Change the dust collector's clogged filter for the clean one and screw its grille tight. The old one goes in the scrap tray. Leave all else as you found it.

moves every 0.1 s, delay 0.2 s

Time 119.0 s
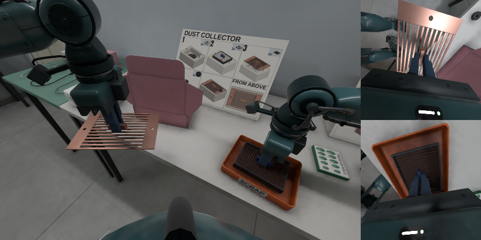C542 R563594309501600498562501578005e628540275 L461561312505600498503502600011e395524295 E500542

R500503500
R500503500
R500502500
R500502500
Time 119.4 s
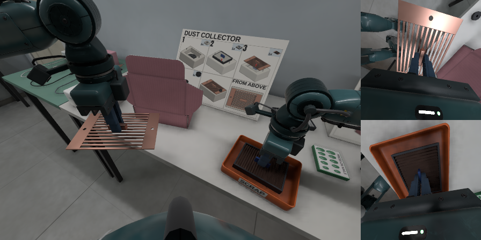C542 R563595309501600498562501578005e628541275 L461561312505600498503502600011e395524295 E500542

R500500500
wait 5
R500500500500500500519
hold
hold
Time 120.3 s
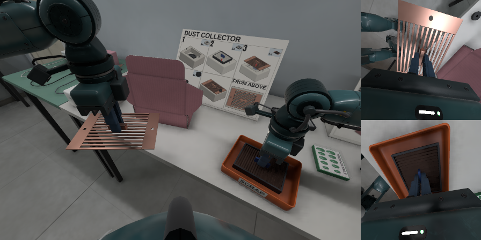C542 R563595309501600498562501578005e628541275 L461561312505600498503502600011e395524295 E500542

hold
hold
hold
R500496500
R500490500
